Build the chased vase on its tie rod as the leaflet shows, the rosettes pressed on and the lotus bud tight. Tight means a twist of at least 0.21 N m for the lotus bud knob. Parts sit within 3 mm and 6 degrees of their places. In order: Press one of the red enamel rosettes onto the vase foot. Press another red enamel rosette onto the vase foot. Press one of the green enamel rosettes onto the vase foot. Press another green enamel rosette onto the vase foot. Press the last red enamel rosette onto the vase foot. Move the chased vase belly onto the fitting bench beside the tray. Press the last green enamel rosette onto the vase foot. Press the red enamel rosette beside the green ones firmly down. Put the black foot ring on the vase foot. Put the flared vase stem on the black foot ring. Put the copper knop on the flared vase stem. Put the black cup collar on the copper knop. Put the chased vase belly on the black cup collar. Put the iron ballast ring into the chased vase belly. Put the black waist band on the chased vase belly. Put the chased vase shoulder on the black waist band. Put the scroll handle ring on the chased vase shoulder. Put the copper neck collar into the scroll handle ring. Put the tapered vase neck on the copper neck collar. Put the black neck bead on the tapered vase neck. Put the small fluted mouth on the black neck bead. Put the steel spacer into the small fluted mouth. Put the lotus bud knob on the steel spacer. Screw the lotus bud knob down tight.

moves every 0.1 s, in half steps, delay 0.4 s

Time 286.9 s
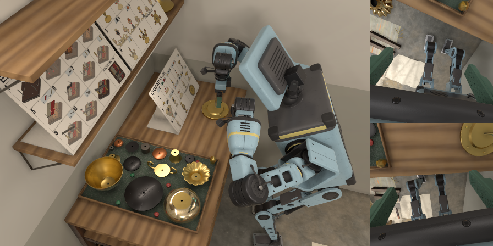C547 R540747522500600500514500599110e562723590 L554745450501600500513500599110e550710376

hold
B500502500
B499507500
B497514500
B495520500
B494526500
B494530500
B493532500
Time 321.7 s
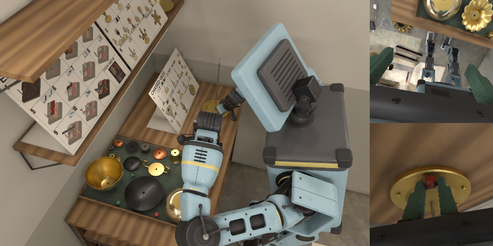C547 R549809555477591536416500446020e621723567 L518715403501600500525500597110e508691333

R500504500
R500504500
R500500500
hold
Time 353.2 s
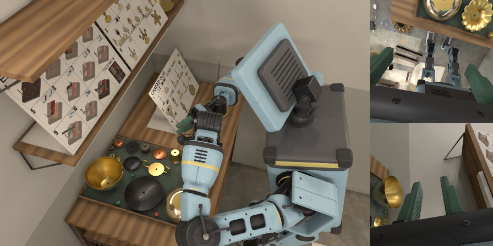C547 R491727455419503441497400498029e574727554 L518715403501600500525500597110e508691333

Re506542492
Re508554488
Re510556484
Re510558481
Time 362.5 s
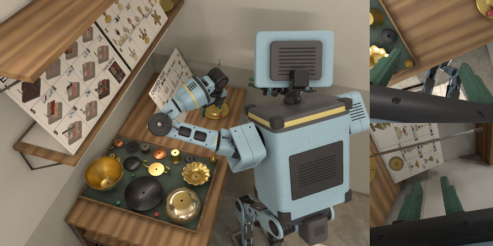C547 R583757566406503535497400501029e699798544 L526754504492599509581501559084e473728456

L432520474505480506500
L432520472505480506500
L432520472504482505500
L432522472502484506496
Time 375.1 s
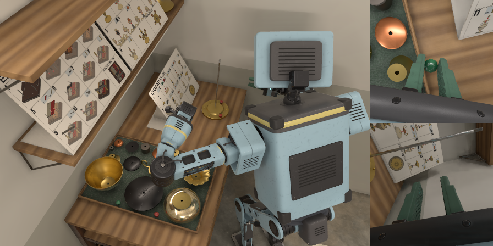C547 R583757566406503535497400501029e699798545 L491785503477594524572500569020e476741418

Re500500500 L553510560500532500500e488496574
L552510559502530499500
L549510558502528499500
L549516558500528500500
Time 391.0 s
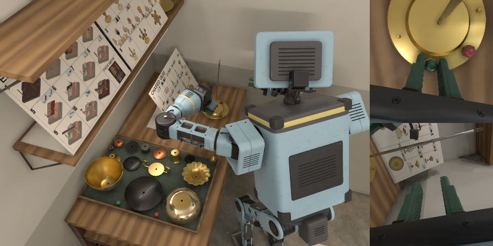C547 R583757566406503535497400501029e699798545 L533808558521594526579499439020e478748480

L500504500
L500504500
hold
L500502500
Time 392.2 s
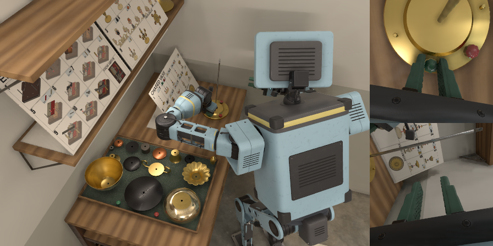C547 R583757566406503535497400501029e699798545 L533811557521594526579499439020e478750480

L500498500
hold
hold
hold
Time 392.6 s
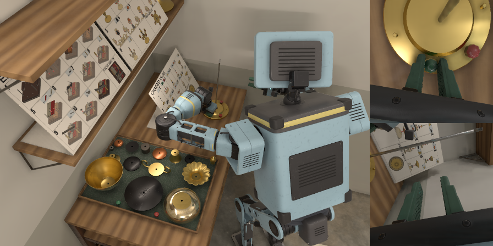C547 R583757566406503535497400501029e699798545 L533811557521594526580499439020e478750480

hold
hold
L500502500
L500504500
L500506500
L500508500
L500510500
L500512500
L500512500498502501500
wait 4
L500508500
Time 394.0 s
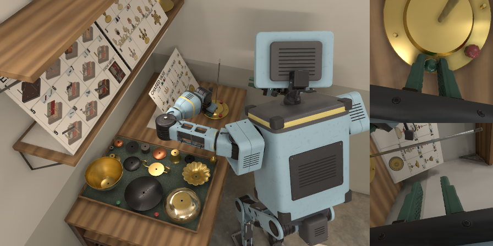C547 R584757566406503535497400501029e699798545 L533811557521594526579499439020e478750480

L500504500
L500502500
L500500500
hold
L500498500
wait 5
L500500500500500500515
L500500500500500500507
L500502500
L499500498
L499488498
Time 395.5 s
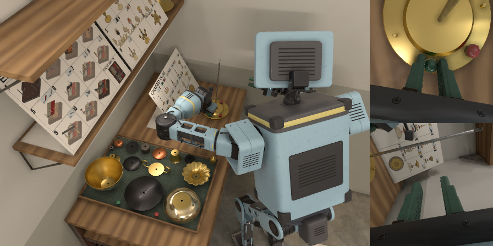C547 R583757566406503535497400501029e699798545 L533811557520594526579500439020e478750480

L497472497
L493458492
L491452487500498500500
L486454478502496499500
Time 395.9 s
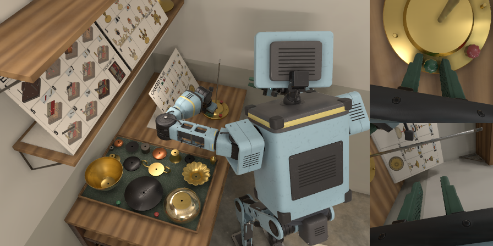C547 R583757566406503535497400501029e699798545 L533811557521594526579499439027e478750480

L482462473502494499500
L487480482
L496494493
L500500500500500500500
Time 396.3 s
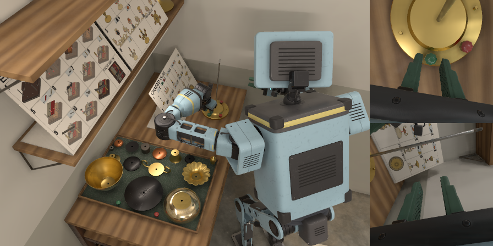C547 R583757566406503535497400501029e699798545 L532802555520594526580500439027e476746476

hold
L496498495
L483488478502498499500
L469476458502494499500
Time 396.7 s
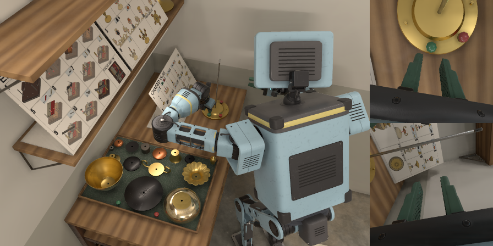C547 R583757566406503535497400501029e699798545 L530798552520594527581500441027e475745473

L461472444502492499500
L457474436503492497500
L455476431503492497500
L452480425502492499500
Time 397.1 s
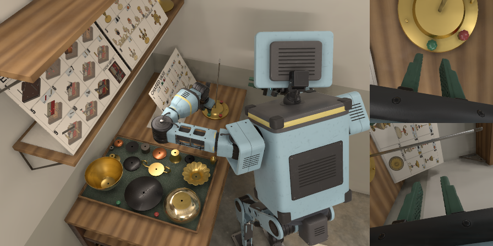C547 R583757566406503535497400501029e699798545 L527796549520594528582500442027e473744466

L451484423502494499500
L451486423502494499500
L454488426502492499500
L454492429502492499500
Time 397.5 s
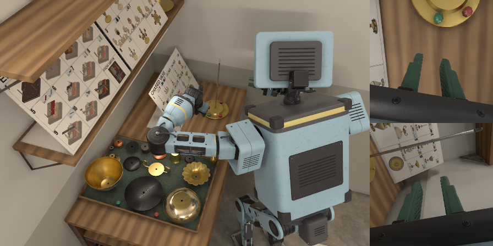C547 R583757566406503535497400501029e699798545 L518790534519593532585500448027e471743445

L455494433502494499500e529500408
L456496438502496499500
L457498439502496499500
L456498438502494499500e539504423
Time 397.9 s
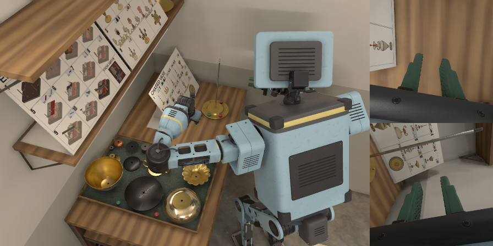C547 R583757566406503535497400501029e699798545 L507787518518592534588500453027e475741422

L455498433502494499500
L455496433503496500500
L455498433502496499500
L456496435502494499500e547508445
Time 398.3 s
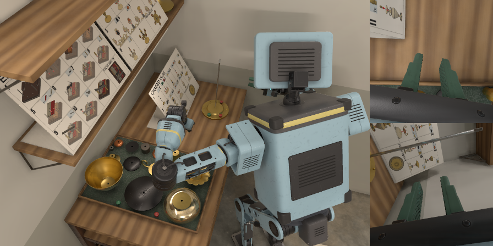C547 R583757566406503535497400501029e699798545 L498786504518591537590500456027e483742404

L456498435502494499500
L454498436503496500500
L453498435503496500500e541510464
L453498435502494499500
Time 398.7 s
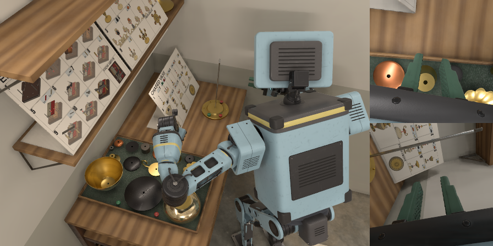C547 R584757566406503535497400501029e699798545 L488786489518590539591500459027e494743390

L453498435502494499500
L453500435500496500500
L453498435500496500500e525508483
L454498436502494499500
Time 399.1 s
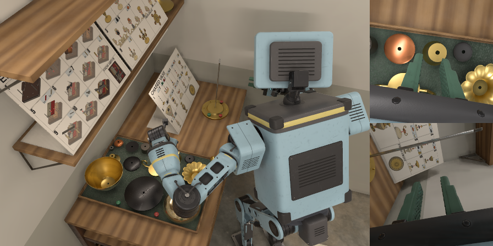C547 R583756566406503535497400501029e699798544 L478785475516589542593500463027e503745382

L453498437503494500500
L451498442503496500500
L451500442502496499500
L450500443502494499500e500506500
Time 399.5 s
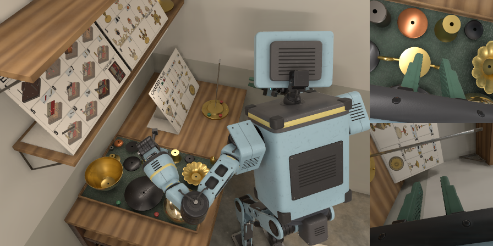C547 R583757566406503535497400501029e699799545 L468785460516589543594500466027e509746377

L451498444502494499500
L450500446500496500500
L450502446500498500500
L449504449503498500500
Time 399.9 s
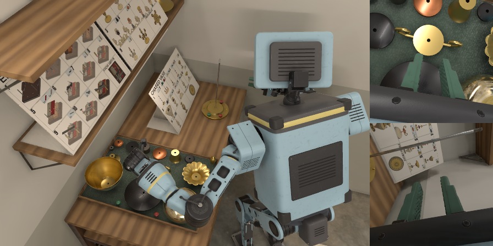C547 R583757566406503535497400501029e699798545 L457784447515588546595500470027e511746376

L451512453
L449522454500500500500
L448530456500502500500
L446536457
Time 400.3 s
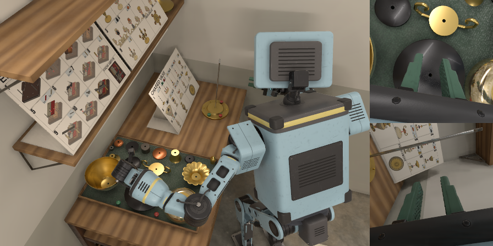C547 R583757566406503535497400501029e699798545 L446784435514587547596500472027e508746378

L446542457502502499500
L445546458
L450542464501502502500
L459536472
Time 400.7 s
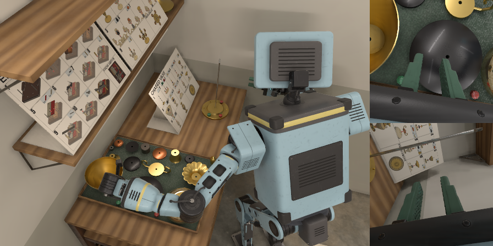C547 R584757566406503535497400501029e699798545 L437788426515586549596500472027e503747382

L470528478
L480520486500500500500
hold
L496502498
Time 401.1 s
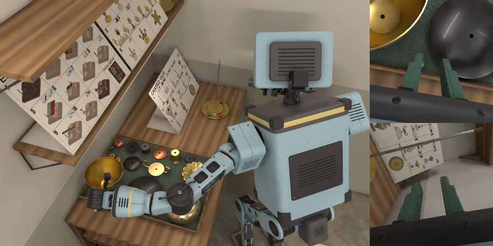C547 R583757566406503535497400501029e699798545 L424798417516585550595500470027e491749393

hold
L500500500
hold
L501502502
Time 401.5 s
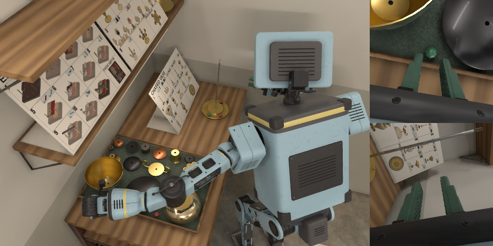C547 R583757566406503535497400501029e699798545 L421802414516585550595500470027e488750398

L501506504
L502508506
L502508506
L502510506
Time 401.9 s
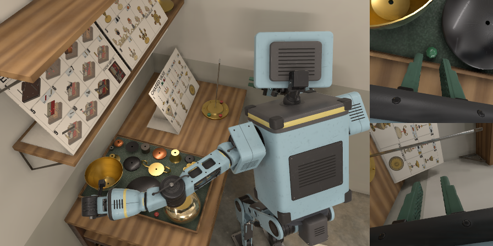C547 R583757566406503535497400501029e699798545 L421802414516585550595500470027e488750398

L502510506
L504510505
L502508506498500501500
L502508506
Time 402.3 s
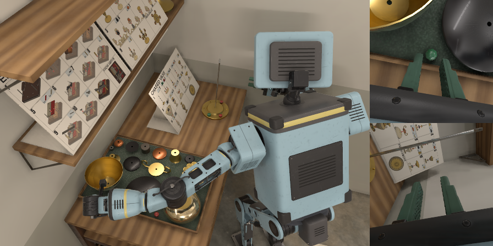C547 R583757566406503535497400501029e699798545 L421804416516585550595500470027e489751397

L502510506
L502510506
L501510507
L502510506
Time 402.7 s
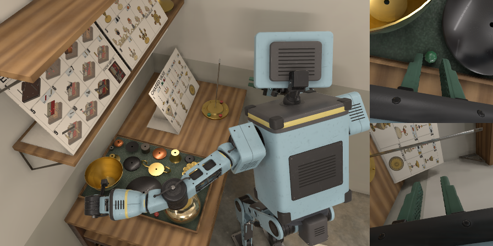C547 R583757566406503535497400501029e699798545 L422806417515586549595500470027e490751396

L502508506
L502508506
L502510506
L501510504
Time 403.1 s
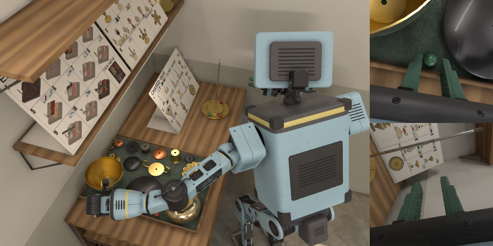C547 R583757566406503535497400501029e699798545 L422808418515586549595500470027e490752395

L501510504
L502510506
L501508504
L500504503
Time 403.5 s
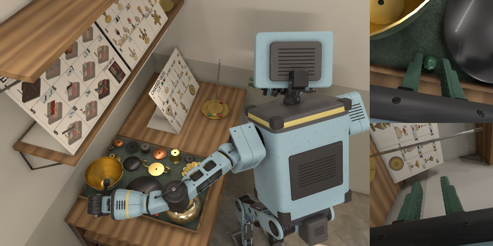C547 R583757566406503535497400501029e699798545 L423810419515586549595500470027e491753395

hold
hold
L500500500
hold
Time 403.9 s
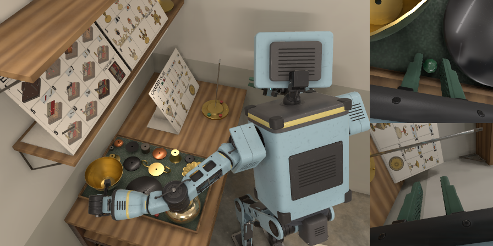C547 R583757566406503535497400501029e699798545 L423812420515586549595500470027e491754395

hold
hold
hold
hold
L500500500500500500473
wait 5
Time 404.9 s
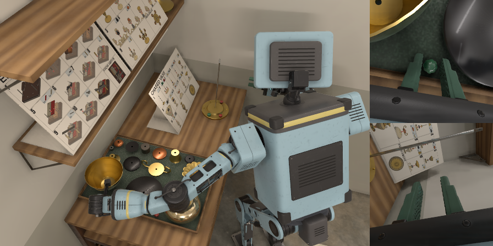C547 R583757566406503535497400501029e699798545 L423812420515586549595500470021e491754395

R500498500 L497486497
R500494500501500502500 L498470491
R503488500501500504500 L503454479
R503484500502500506500 L506442468
R503482500504502507500 L517434471497498500500
